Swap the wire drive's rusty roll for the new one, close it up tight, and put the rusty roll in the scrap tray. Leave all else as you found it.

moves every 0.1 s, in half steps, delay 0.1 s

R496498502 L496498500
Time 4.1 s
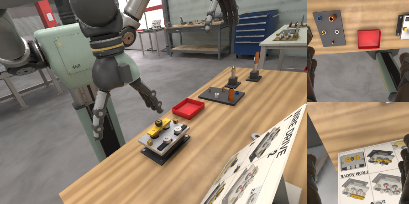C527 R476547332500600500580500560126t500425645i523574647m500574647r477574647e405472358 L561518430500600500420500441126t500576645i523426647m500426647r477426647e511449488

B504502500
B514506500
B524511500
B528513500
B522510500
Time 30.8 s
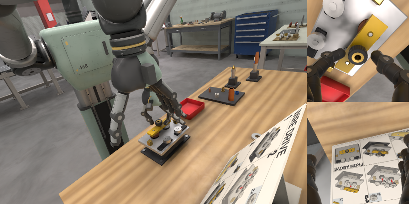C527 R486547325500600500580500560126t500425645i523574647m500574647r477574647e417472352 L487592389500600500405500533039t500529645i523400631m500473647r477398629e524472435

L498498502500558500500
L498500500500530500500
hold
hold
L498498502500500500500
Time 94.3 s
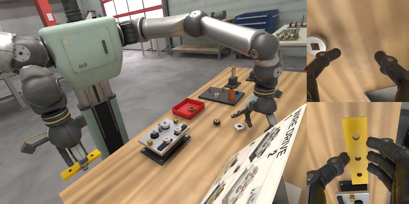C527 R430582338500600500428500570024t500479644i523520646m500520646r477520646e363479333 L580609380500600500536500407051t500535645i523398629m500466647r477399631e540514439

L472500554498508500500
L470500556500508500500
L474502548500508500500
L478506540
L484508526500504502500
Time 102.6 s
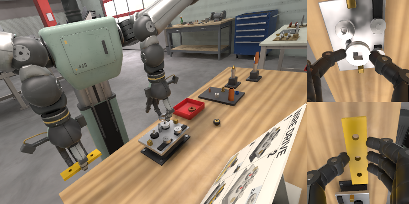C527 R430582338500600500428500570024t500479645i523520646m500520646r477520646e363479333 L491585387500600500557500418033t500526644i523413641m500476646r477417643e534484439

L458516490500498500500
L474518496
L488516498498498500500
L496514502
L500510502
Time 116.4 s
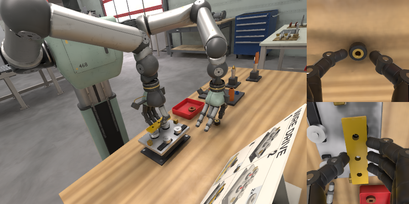C527 R487593390500600500429500570024t500479645i523520646m500520646r477520646e430486355 L551613408500600500581500559035t500528645i523400632m500475646r477400632e551505473

R496502500 L498508500
Li500498498r500496496
Lr500497498
hold
Lr500497497
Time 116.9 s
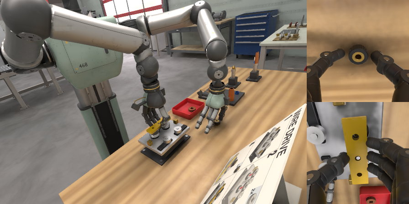C527 R487594389500600500428500570024t500479645i523520646m500520646r477520646e430487355 L551615408500600500581500559039t500529645i523397629m500472647r477400632e551506472

hold
R498500502
R498504502
R498506500
R496506500
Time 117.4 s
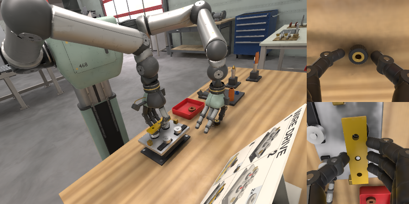C527 R487594390500600500429500570024t500479645i523520646m500520646r477520646e430487355 L551615408500600500581500559039t500529645i523397629m500472647r477397629e551506472

R496506500
R496506500
R498506500
R498506502
R496506502
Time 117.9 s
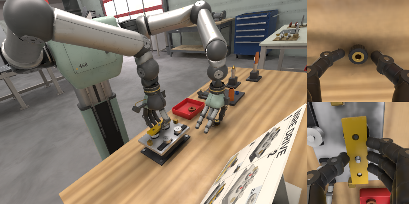C527 R487596390500600500428500570024t500479645i523520646m500520646r477520646e431489355 L551615408500600500581500559039t500529645i523397629m500472647r477397629e551506472

hold
R496508500m500484495r500484495 L498500500
hold
hold
hold
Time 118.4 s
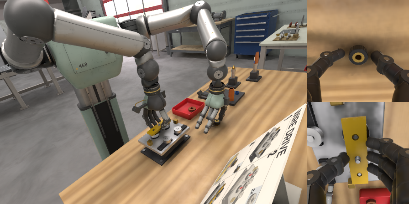C527 R487596390500600500429500570024t500479645i523520645m500520646r477520645e431489355 L551615408500600500581500559039t500529645i523397629m500472647r477397629e551506472

Rt500516494i500491497m500492498r500492498 Lt500497500m500504500
Rt500501500i500499500m500499500r500499500 Lt500495500m500505500
Rt500499500i500501500m500501500r500501500 Lm500505500
Lt500495500m500505500
Rt500500499i500502501m500501500r500501500 Lt500495500m500505500
Rm500501500r500501500 Lm500505500
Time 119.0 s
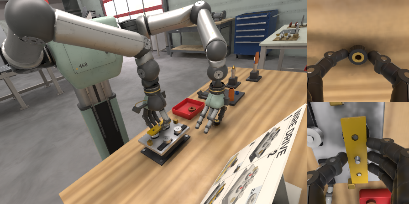C527 R487597390500600500429500570028t500476645i523520644m500522646r477522646e431489355 L551615408500600500581500559028t500524645i523397629m500478647r477397629e551506472

Rt500496500i500506502m500505500r500505500 Lt500495499i500501501m500509497r500501501
Rt500491500i500512502m500508500r500508500 Lt500483493i500505504m500527487r500505504
Ri500514503 Lt500472486i500506505m500542475r500506505
R498500502t500495500i500507501 Lt500469484i500506505m500544472r500506505
Rt500499500i500501500r500501501 Lt500469484i500506505m500544472r500506505
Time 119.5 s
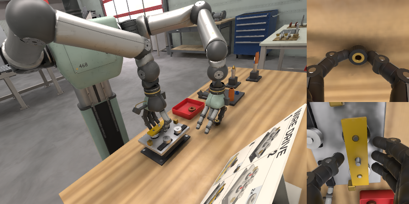C527 R487598389500600500429500570043t500469645i523532647m500529646r477529646e431489355 L551615408500600500581500559022t500521644i523402633m500481646r477402633e551506472

Ri500498500 Li500506505r500506505
Li500507505r500507505
Li500506504r500507504
Lr500506504
Li500504502r500506504
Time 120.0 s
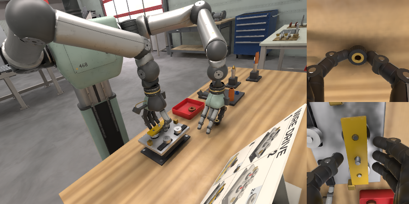C527 R487597390500600500428500570044t500468645i523530647m500530646r477530647e431489355 L551615408500600500581500559022t500521644i523411640m500481646r477412640e551506472

Li500504502r500506503
R496496500 L498496502i500504502r500502501
R496492500 L498492502i500505502r500501500
R496486502 L498484500500498500500i500505502r500502501
R496478502 L496476500i500505502
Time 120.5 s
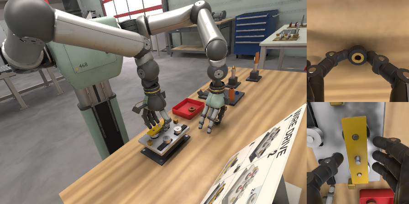C527 R487597390500600500428500570044t500468645i523530647m500530646r477530647e431489355 L551614408500600500581500559022t500521644i523418643m500481646r477417643e551506472

R496470500 L496464500500498500500
R498462498 L496452502500496500500
R494458496 L496440500500494500500e498470512
R488458492 L496430500500492498500e496466508
R478460484 L492424498500488498500e496470508
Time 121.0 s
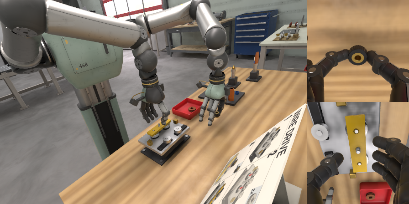C527 R486588389500600500429500570044t500468645i523530647m500530646r477530647e428484355 L551603408500600500578501562022t500521644i523421644m500481646r477419644e551501475

R466466474 L484426496500484500500e494468504
R454472464 L472438494500480500500e494474496
R444478454 L460456490502476500500e494478486
R438482446 L450470486502472500500e492474478
R434486442 L440482484500470500500e492478474
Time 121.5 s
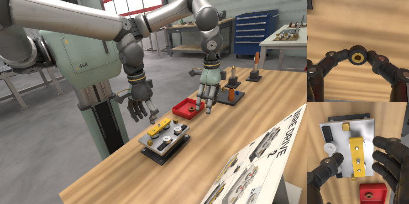C527 R476580380501600500429501570044t500468645i523530647m500530646r477530647e417478348 L544587406500600500565500576022t500521644i523421644m500481646r477419644e549493476

R432484440 L432488482500466500500e494486470
R432484444 L430492482500464502500e494494466
R432486446 L430494482500464502500e490488462
R432486444 L430494482500466500500e486478458
R432486442 L428492482500466500500e484480454
